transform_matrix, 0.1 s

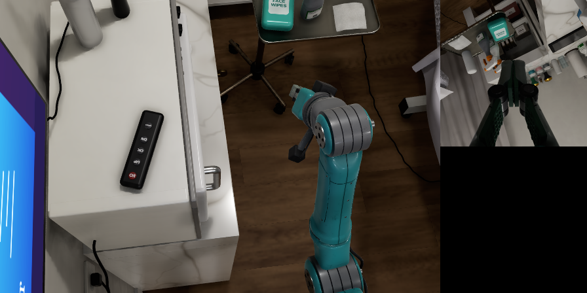R 1036 88 1215, 69 7 -72, 26 90 34, 0. Camera 590 307 2083, 37 -5 -93, -12 -99 1
matrix: -0.676 0.261 0.689 1.036 0.424 0.903 0.074 0.088 -0.603 0.342 -0.721 1.215; gripper: 0.000

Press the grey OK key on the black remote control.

matrix: -0.625 0.248 0.740 1.026 0.488 0.864 0.122 0.120 -0.609 0.438 -0.661 1.251
